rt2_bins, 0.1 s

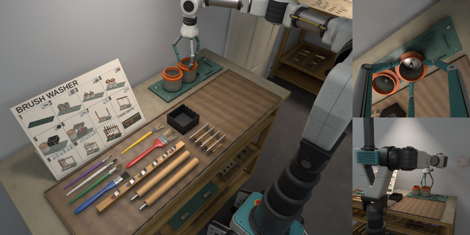R 706 -132 111, 0 0 -100, -89 -47 0, 72, tips 0 -41 199, 37 22 199, -36 22 199. Base. Camera -28 704 851, 48 -50 -72, -71 -71 2

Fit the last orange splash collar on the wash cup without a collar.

0 128 128 128 128 128 128 172 128 128 128 128 128 128 128 128 128 128 128 128
